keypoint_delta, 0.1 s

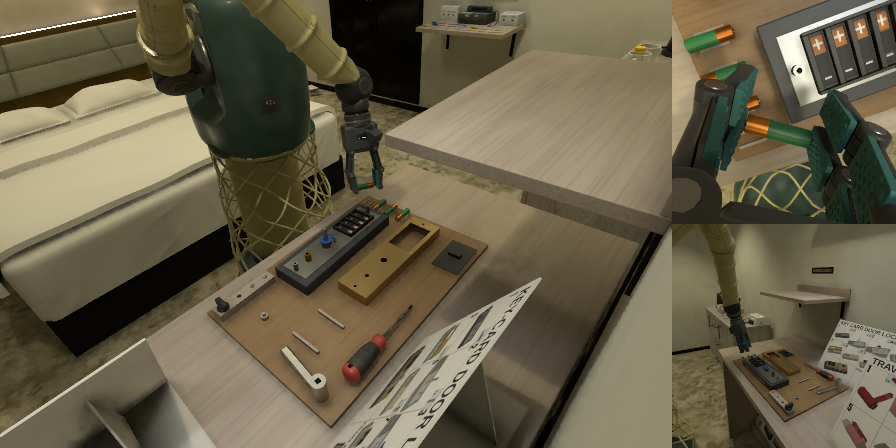R 28 510 829, 6 97 -25, -98 0 -22, 50. Base. Camera 620, -6 61 79, 100 9 0

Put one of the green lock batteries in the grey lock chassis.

R501500475470501474484500522 B500500500
